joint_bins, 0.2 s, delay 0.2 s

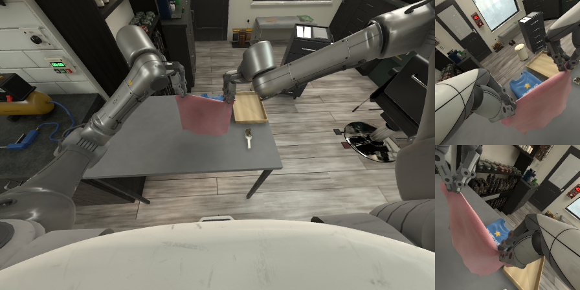R joints 97 56 -108 123 45 -47 95, 622 -74 269, -3 8 -100, 96 29 0, 0, tips 17 40 135, 29 55 136, 7 57 136, -11 52 132. L joints 47 34 -32 123 41 -100 51, 623 111 304, -2 -9 -100, -97 25 0, 0, tips 17 -43 135, 25 -49 134, 7 -55 137, -11 -51 132. Torso joints 817. Base. Camera 126 -4 682, 54 -3 -84, -5 -100 0

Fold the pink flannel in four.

128 128 128 128 128 128 128 0 128 128 128 128 128 128 128 128 128 128 128 128 128 128 128 128 128 128 128 0 128 128 128 128 128 128 128 128 128 128 128 128 128 128 128 128
